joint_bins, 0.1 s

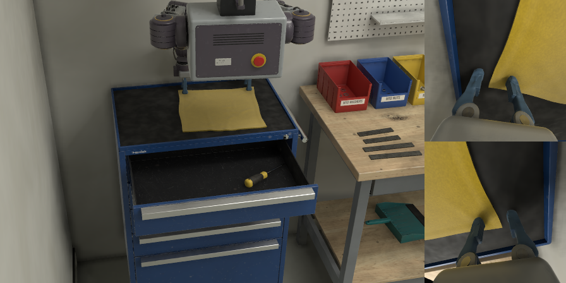R joints 87 -7 13 53 16 -32 -92, 463 -135 162, 0 0 -100, 100 0 0, 40. L joints 87 -14 -6 55 -7 -33 -72, 460 135 161, 0 0 -100, -100 0 0, 40. Torso joints 740. Base. Camera -1770 273 1363, 83 -10 -55, -11 -99 1

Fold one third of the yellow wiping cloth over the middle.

130 128 129 133 128 130 128 106 131 127 128 136 128 133 128 106 128 128 128 128
